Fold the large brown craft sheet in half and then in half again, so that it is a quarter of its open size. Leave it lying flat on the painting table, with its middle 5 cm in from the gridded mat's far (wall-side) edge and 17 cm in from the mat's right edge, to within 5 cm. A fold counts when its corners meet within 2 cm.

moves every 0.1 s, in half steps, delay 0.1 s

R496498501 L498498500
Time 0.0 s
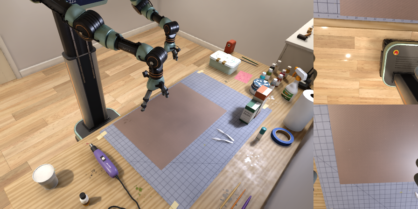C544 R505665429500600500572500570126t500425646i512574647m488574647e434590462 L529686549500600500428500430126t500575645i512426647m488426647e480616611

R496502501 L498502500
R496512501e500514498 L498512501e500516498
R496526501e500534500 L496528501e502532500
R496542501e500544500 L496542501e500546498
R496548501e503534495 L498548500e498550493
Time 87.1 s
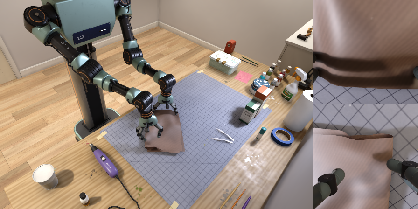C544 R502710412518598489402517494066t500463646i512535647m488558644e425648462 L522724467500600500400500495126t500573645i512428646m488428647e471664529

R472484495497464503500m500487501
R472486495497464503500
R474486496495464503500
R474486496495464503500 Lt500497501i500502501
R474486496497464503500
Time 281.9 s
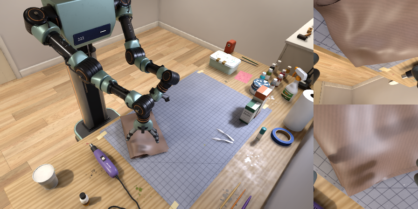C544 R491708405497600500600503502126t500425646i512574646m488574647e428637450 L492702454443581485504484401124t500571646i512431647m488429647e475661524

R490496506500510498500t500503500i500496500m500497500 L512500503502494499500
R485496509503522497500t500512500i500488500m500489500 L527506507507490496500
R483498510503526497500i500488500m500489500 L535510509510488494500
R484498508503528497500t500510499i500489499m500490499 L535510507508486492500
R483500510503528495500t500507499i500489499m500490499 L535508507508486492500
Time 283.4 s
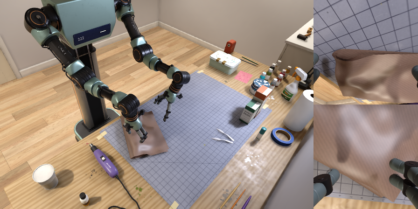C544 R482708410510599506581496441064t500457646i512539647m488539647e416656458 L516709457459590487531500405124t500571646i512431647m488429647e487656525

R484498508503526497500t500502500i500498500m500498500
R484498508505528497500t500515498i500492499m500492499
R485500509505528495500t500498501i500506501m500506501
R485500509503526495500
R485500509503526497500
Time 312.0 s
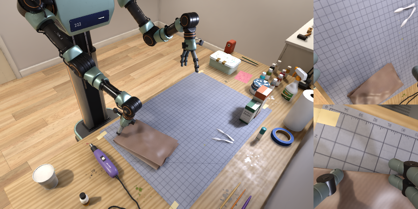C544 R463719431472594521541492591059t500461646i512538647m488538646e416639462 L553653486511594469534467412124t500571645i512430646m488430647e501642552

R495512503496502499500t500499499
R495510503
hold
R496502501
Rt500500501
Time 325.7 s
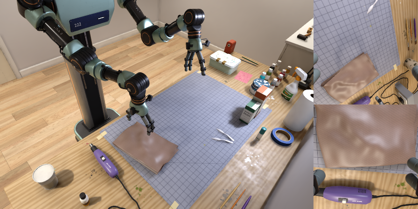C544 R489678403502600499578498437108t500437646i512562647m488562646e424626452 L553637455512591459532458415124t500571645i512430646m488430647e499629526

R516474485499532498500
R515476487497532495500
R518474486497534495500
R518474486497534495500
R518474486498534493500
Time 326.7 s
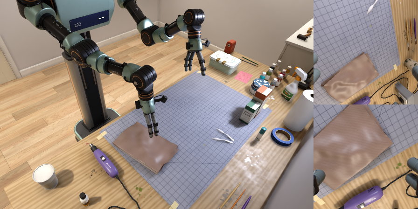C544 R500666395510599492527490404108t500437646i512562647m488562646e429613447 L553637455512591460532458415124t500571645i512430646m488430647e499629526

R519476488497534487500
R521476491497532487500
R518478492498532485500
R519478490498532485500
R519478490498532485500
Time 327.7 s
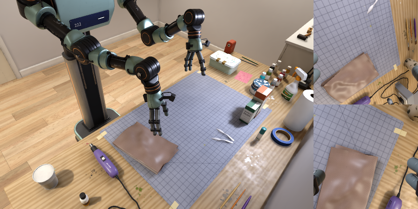C544 R513655388527593476464487408108t500437646i512562647m488562646e431610448 L553637455512591460532458415124t500571645i512430646m488430647e499629526

R520480493497532481500
R518482494495530480500
R514486495494524482500
R506492499494518484500
R502492500493516486500
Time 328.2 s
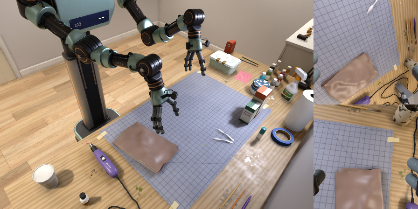C544 R519651386535587465440492420108t500437646i512562647m488562646e432610450 L553637455512591459532458415124t500571645i512430646m488430647e499629526

R500496500493514486500
R500496500496508491500
hold
hold
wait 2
R495496503
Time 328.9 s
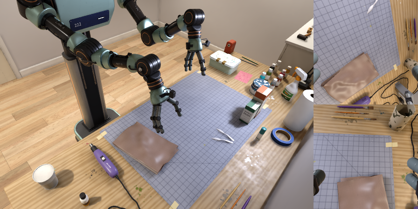C544 R520651385538583459433494426108t500437646i512562647m488562646e431615453 L553638455512591460532458415124t500571645i512430646m488430647e499629526

L495496503
R495498503
L498496501
hold
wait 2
R498502501 L498502501
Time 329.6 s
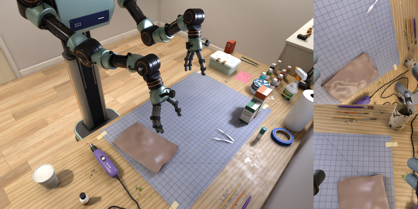C544 R520651385538583459433494426108t500437646i512562647m488562646e431616453 L553637455512591459532458415124t500571645i512430646m488430647e499629526

R498510501e503506497 L498512501e502512499
R496520501e503520497 L498522501e502524499
R496532501e503530497 L498532501e502532499
R498538501e501532496 L498538501e502536499
R495548503e500538498 L496548501e500544502
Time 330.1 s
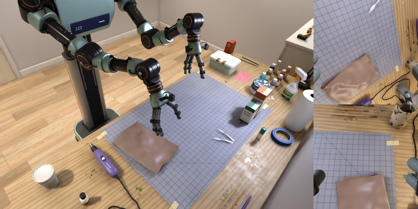C544 R520657385538583459433494426108t500437646i512562647m488562646e431620453 L553643456512591459532458415124t500571645i512430646m488430647e499634526

R495548503e500538498 L496548501e500542502
R498544501e501534496 L498544501e500540500
R498538501e503532497 L498538501e502538499
R496534501e503534497 L498534500e503536497
R496538501e503536497 L498536500e502538499
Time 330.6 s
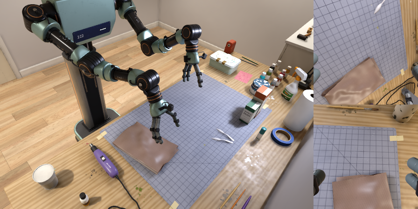C544 R520669386538583459433494426108t500437646i512562647m488562646e431631453 L553656456512591460532458415124t500571645i512430646m488430647e499645527

R498542501e503536497 L498540501e502540499
R498538501e503534497 L498538501e502538499
R498540501e503536497 L498540501e502540499
R495542503e501538496 L498542501e502542499
R496540501e501538496 L498542501e502540499
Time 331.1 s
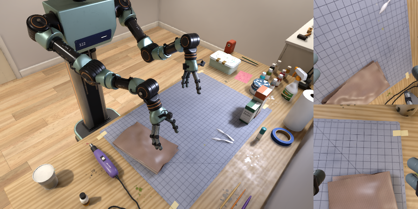C544 R520680386538583459433494426108t500437646i512562647m488562646e431642453 L553667456512591459532458415124t500571645i512430646m488430647e499656526

R496536501e503536497 L498538501e502538499
R498536501e503534497 L498538501e502538499
R498540501e503536497 L498540501e502540499
R498542501e503538497 L498542501e502542499
R498542501e501538496 L498542500e502542499
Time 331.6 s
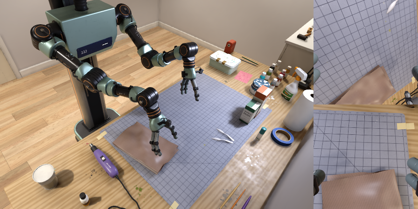C544 R520691386538583459433494426108t500437646i512562647m488562646e431654453 L553678456512591460532458415124t500571645i512430646m488430647e499668527

R496542501e503540497 L498540500e502542499
R496542501e500540498 L496542501e500542498
R498540501e500536498 L496540501e502540499
R498538501e503534497 L498538501e502538499
R497538503e503536497 L498538501e502538499
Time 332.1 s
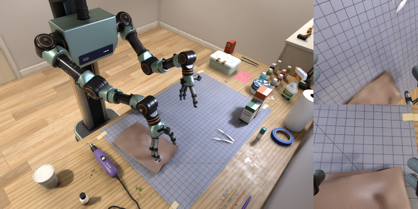C544 R520703385538583459433494426108t500437646i512562647m488562646e431665453 L553689456512591459532458415124t500571645i512430646m488430647e499679526

R498534501e502534499 L498534501e502536499
R498528501e503532497 L498528501e505532497
R496516501e503522497 L498516500e505524495
R496506501 L498506500
L498500501
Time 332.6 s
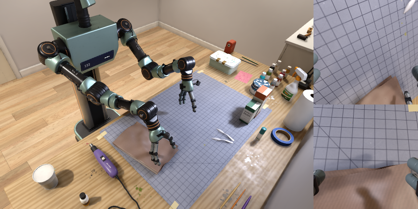C544 R519710385538583459433494426108t500437646i512562647m488562646e431675453 L553697455512591459532458415124t500571645i512430646m488430647e499688526

hold
R498500501
hold
hold
R501506504498502500500
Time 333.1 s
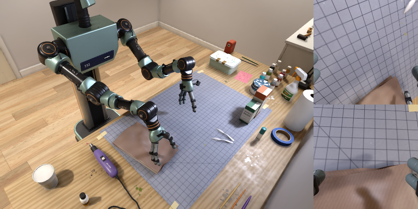C544 R520711385538583459433494426108t500437646i512562647m488562646e431675453 L553697456512591459532458415124t500571645i512430646m488430647e499689526

R505514505498504500500
R506522508498504500500
R507520506
R505516505
hold
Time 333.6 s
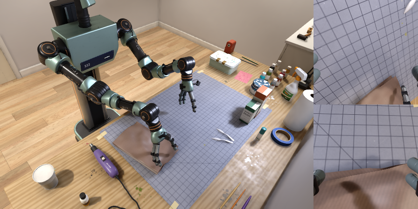C544 R522715387537582457432493427108t500437646i512562647m488562646e432675454 L553697456512591459532458415124t500571645i512430646m488430647e499689526

hold
hold
R494506501499500498500t500498500i500502500m500502500
R494516499t500494500i500506500m500506500
R492522498499500498500m500506500
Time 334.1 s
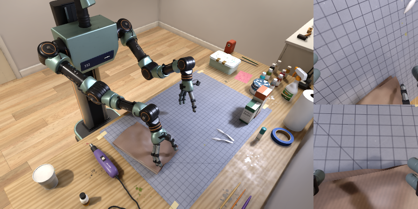C544 R522717387538582457432494427110t500436646i512563647m488563647e432675454 L553697456512591459532458415124t500571645i512430646m488430647e499689526

R493520496
R492518498499500498500
R494516499497498497500
R496512499
R498506500
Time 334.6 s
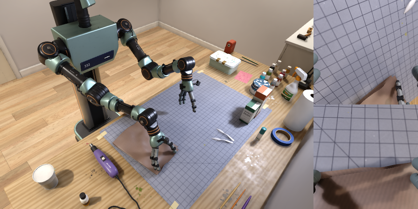C544 R521722385540580456432494427121t500430645i512568646m488568646e430678455 L553697456512591459532458415124t500571645i512430646m488430647e499689526

R498502501500500502500
hold
hold
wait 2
R498502501
R498508501
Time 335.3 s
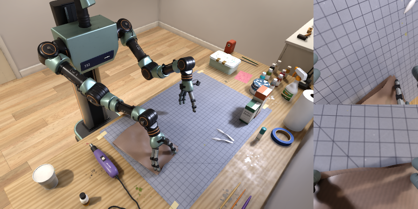C544 R521723385539581456432493427121t500430645i512568646m488568646e430678455 L553697456512591459532458415124t500571645i512430646m488430647e499689526

R498512501
R496516501
R496518501
R498518501
R497518503
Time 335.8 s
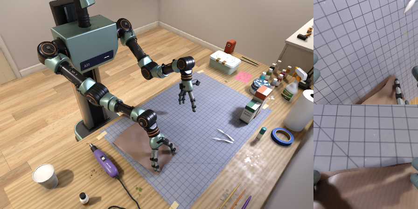C544 R521724385541580456432494427121t500430645i512568646m488568646e430678454 L552697456512591459532458415124t500571645i512430646m488430647e499689526

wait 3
Rt500501501m500499501
R496518501t500495500i500506500m500505500
R494520501t500494500m500506500
R492520498t500493499m500506500
R492522500
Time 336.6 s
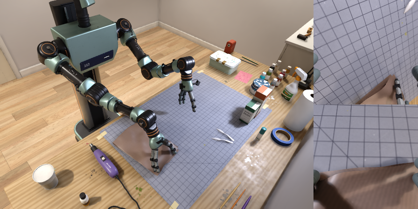C544 R521724385542580456432495427126t500428646i512573646m488573646e430678454 L552697456512591459532458415124t500571645i512430646m488430647e499689526

R492522500t500496499
hold
hold
Rt500499500
R495524505m500499500
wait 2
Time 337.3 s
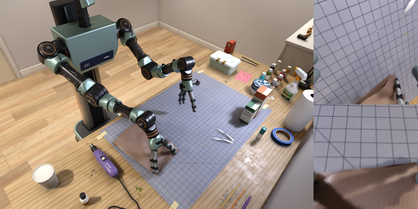C544 R520724384542580456432495427126t500424645i512574646m488576646e429679453 L552697456512591459532458415124t500571645i512430646m488430647e499689526

Rt500501500m500498501
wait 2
R495510505m500497501
R495494505
R493472504m500497501
R491448504
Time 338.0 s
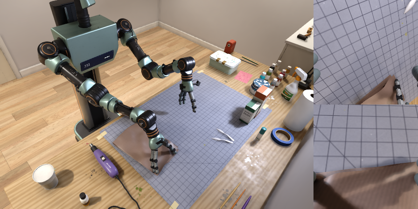C544 R520723384540581456432494427126t500424645i512574646m488574647e430679454 L553697455512591460533458415124t500571645i512430646m488430647e499689526

R484438500m500501500
R477444494
R481468493
R493488496
hold
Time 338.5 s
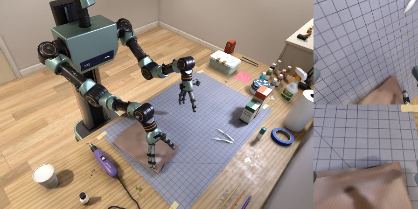C544 R516712383539581456432493427126t500425645i512574646m488575647e429680454 L553697456512591459532458415124t500571645i512430646m488430647e499689526

hold
hold
hold
R488492507513494497500
R482484514526488496500
R478480515531484493500
